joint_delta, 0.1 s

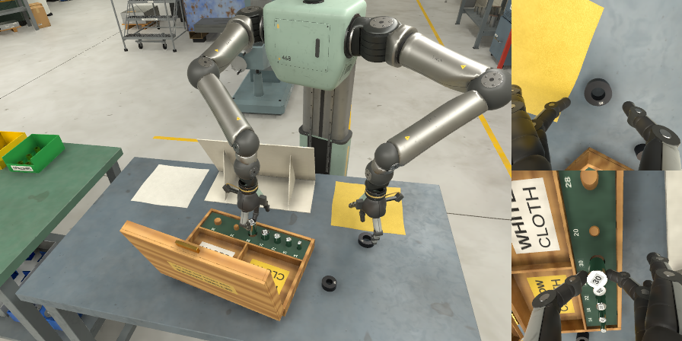R joints 83 -3 -115 67 -66 3 -26, 535 34 89, 0 -2 -100, -99 -13 0, 23, tips 0 -21 144, 23 80 144, 0 20 146, -23 80 144. L joints 76 71 -116 117 -56 -21 -8, 346 366 62, 0 0 -100, 75 66 0, 78, tips 0 49 144, 23 -103 129, 0 -47 147, -23 -103 129. Torso joints 908. Base. Camera 1169 538 919, -64 -47 -61, -55 83 -7

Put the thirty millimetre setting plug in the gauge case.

R498502499502502498500485t500519492i500500500m500468485r500500500 L500500500500500500500501t500500500i500499500m500500500r500499500 B500500500
